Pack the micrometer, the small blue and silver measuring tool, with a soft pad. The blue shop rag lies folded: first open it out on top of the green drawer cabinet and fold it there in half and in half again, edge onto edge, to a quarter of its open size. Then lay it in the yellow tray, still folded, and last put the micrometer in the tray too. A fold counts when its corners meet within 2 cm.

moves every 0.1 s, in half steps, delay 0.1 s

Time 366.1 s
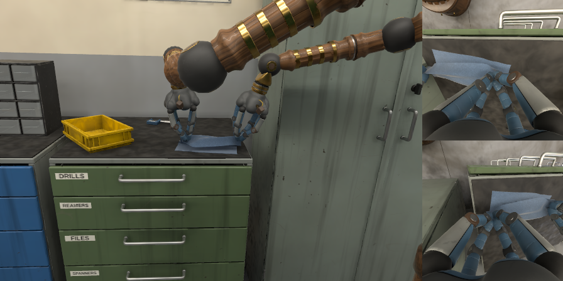C518 R530581522469595507429472565003t500490680i512498681m499513682r488504681e652487502 L479581518514599505435513425003t500512680i507500683m498489680r487498681e497509414

hold
R496500488496504500500 L492500498498506496500
R486502480493510500500 L483502501498512492500
R484502476493512500500e470500477 L480502502497514489500
R486502477493512500500e473498479 L480502502497514489500
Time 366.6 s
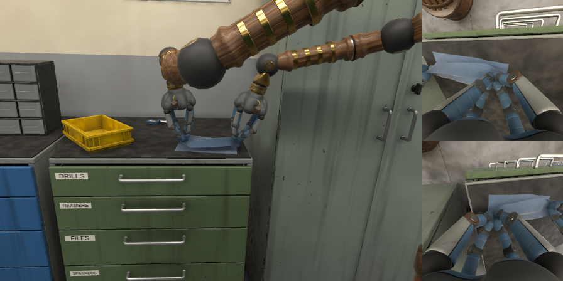C518 R527582518470595505433475570003t500490680i512498681m499513682r488503681e649488499 L476582519520598501430515430003t500512680i507500683m498490680r487498681e496507418

R486502477492512502500 L480502502496514491500
R489502479495512501500 L483500501498512492500
R495498485497508501500
R500496493 L499496497500502500500
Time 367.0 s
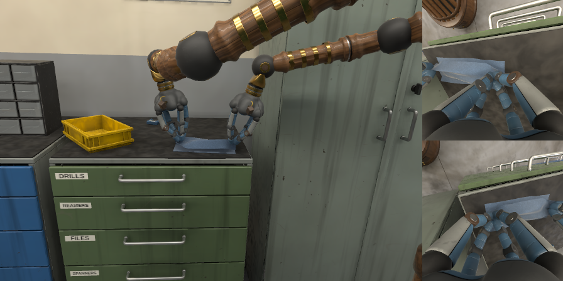C518 R524583515470595503440478577003t500490680i512498681m499513682r488504681e646488497 L472582519526596498426519436003t500512680i507500683m498490680r487498681e495504424

hold
hold
hold
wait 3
R505496499
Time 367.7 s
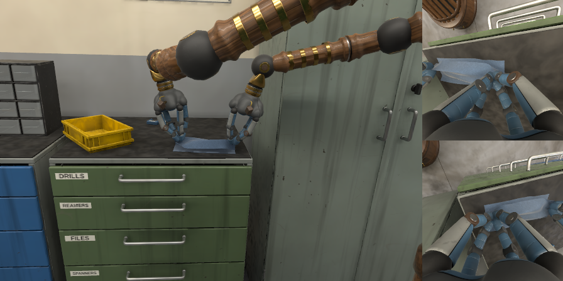C518 R523583515470595503440478577003t500490680i512498681m499513682r488504681e646488497 L472582519526597498425518436003t500512680i507500683m498490680r487498681e495504425

hold
hold
hold
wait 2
R495506492500494500500 L495506481500494500500
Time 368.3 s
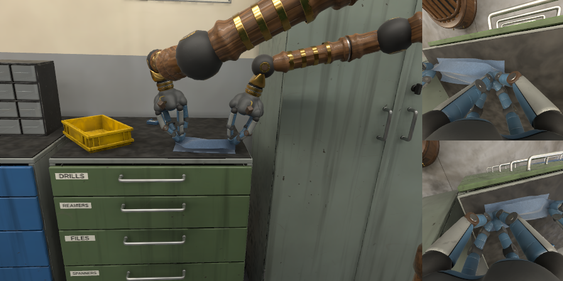C518 R524583515470595503440478577003t500490680i512498681m499513682r488504681e646488497 L472582519526597498425519436003t500512680i507500683m498490680r487498681e495504425

R489514487500488500500 L490512466500488500500
R491516488t500509496i486502493m501486493r512496494 L491516473
R499514495t500508496i487502493m501487493 L497516489
R504516500 L503516499
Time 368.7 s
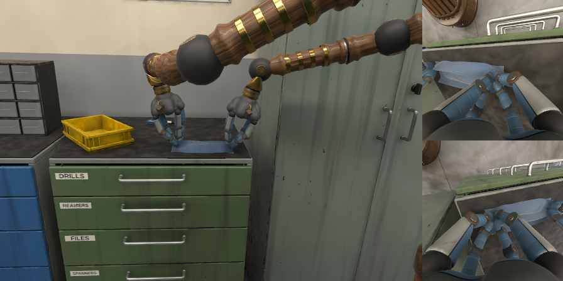C518 R521586513470595501436479573003t500490680i512498681m499513682r488504681e642490493 L470586515526596499429519432003t500512680i507500683m499490680r487498681e496506421

R505516503 L504516505
R505516503 L504514505e501496517
R504514500 L503512502
R504506498 L501508498
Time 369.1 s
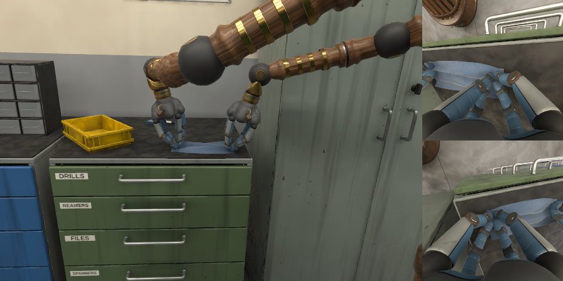C518 R522590514469595501436478573003t500490680i512498681m499513682r488504681e641492491 L470590516526596499429519432003t500512680i507500683m498489680r487498681e496506423

R504506498t500509495i485502492m501485492r513496493
Rt500510495i484502491m501484491r515496492
Rt500511494i482502490m501482490r516496491
Li479500488m502517489
Rt500499497i494502494m501494494r504496495 Lt500498496i493500495m502505494r507502493
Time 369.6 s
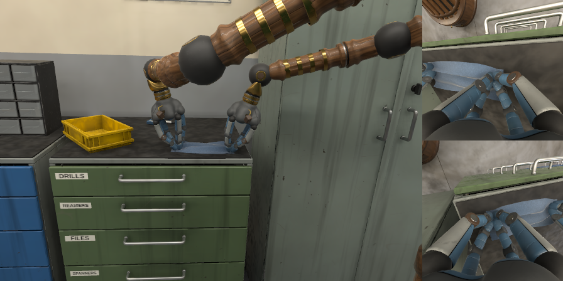C518 R522590514469595502436478573003t500491680i512498681m499513682r488504681e641492491 L470590516526597499429519432003t500512680i507500683m498489680r487498681e496507423

Rt500478502i517502498m501519500r483496499 L504502498t500518500i519500499m502480500r484502498
R503506499t500466501i529502500m501528500r469496500 L504502500t500531499i536500497m501467499r469503498
R500502500t500470501i533501499m500532499r465497500 L506500501t500530501i538500498m501469501r467502500
R500504500t500467500r467498500 L507498500t500531501i528500498m500479500r471501501
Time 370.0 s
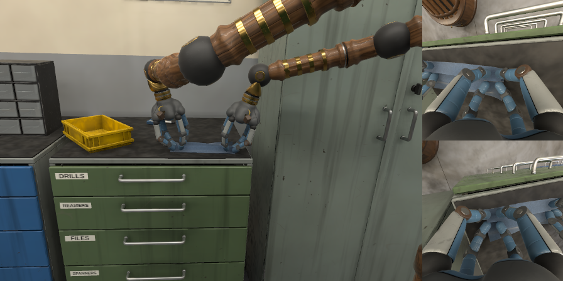C518 R521590515469595501436478573045t500471677i535500680m500535680r469501677e640492490 L470590517526597499429519432048t500531677i534500680m500464679r467500677e496507423

R503506499t500472501i511500499r474498500 L505500499t500525501i513500499r478501501
R504506500t500475502m500504500r478498501 L503504499t500522501m500496500r482501502
R502508501t500486503i499500500m500499500r487499502 L505504503t500515501i501500500r487500502
R501510503t500505501i488500496m500487496r508500500 L506504501t500500501i490500497m500511497r503499500
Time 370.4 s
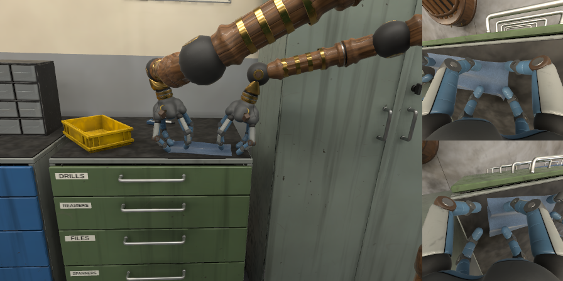C518 R520589516470595501436479574075t500451675i546500679m500546679r449499675e638491489 L471589517525597499429518432078t500552676i546500679m500455679r451502677e497507424

R501510503t500518497i474500489m500474489r526501494 L506506501t500483497i474500490m500526490r522498494
R501510503t500529491i463500481m500463481r540501485 L506504501t500472492i462500482m500538481r537498486
R498504503t500523492i471500485m500472485r533500486 L508502502t500474490i467500482m500533481r536499483
R500496504t500486507i524500510m500524510r483500508 L509496501t500510506i522500509m500476509r484500508
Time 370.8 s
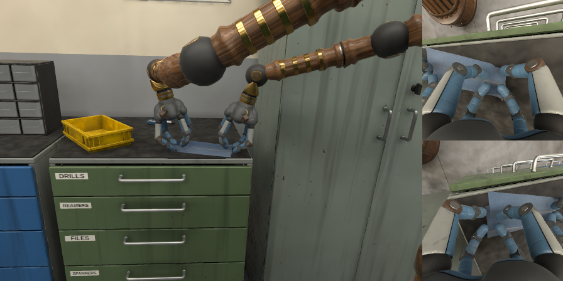C518 R519591517470595501436479574015t500477668i512500663m500512663r483500665e637492487 L472591518526597499429518432018t500527669i512500664m500489663r483500665e497507424

R502492501i533500515 L510492499i534500515r471500514
R501492498i531501513 L509494501m501467514
R502498497t500485505 L506498501t500510503r488500503
R501504498t500488503r493500502 L506502501t500507502r493500502
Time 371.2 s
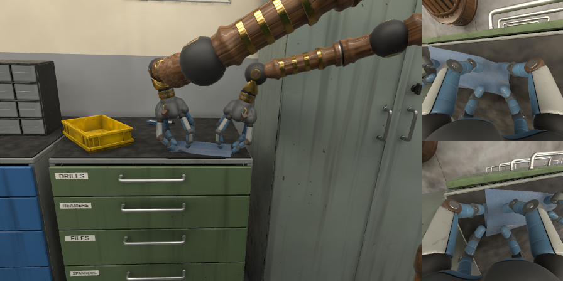C518 R519589518469595501436478574065t500460677i544500678m500545679r458500677e635490486 L473589519526597499429518432068t500543678i544500679m500455679r458500678e497507425

R500504500t500488503r493500502 L505502503r493500501
R500506500t500489503i501500500 L507502504t500505502
R502506501t500490503r494500502 L508502502t500505501r493499501
R503506499t500491503 L508502502t500504501
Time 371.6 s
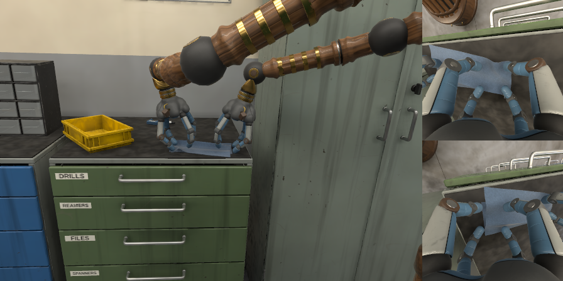C518 R518589519470595501436479574071t500454678i546500679m500546679r454500678e633490484 L474589520525597499429518432072t500546679i546500679m500454679r454501678e497507425

R501506498r495500502 L508502502r495499502
R500506500 L510502504
R500508500t500494503 L510502504t500502501
R500508500r497500501 L508502502
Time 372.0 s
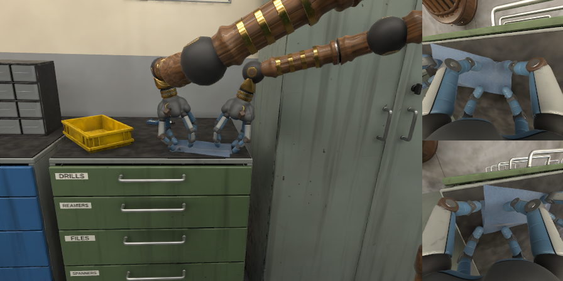C518 R517588520470596500435480574075t500450679i546500679m500546679r452500679e630489481 L475589521525597499429518432074t500548679i546500679m500454679r453501679e497507426

R500506500t500497502r498500501 L508500502t500501501r497498501
R501492498502500504500t500499501 L506486501
R502474497r501500500 L505468499
R505448489t500504499r503500499 L505444489t500498499r501500500
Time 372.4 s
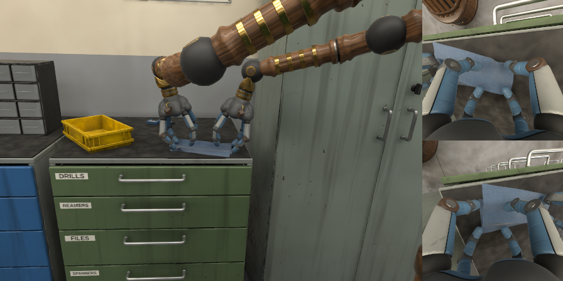C518 R516586520470595501436479573077t500448681i546500679m500546679r450500680e632488483 L475586521526597499429518432075t500549680i546500679m500454679r451499680e497507425

R506430478t500505498r504500499e525470543 L505432480r503501499e484476483
R509452482t500505498r503500499 L503452483
R506482490 L504482493t500499500
Lt500499500
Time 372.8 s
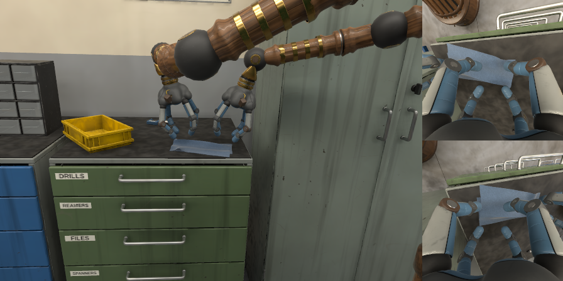C518 R517577517469595502436478573072t500454679i546500679m500546679r454500679e638484491 L476576519526597499429518432073t500547679i546500679m500454679r453500679e494504421

hold
R503498499
hold
R517488492 Lt500505500i506500500m500494500r495500500
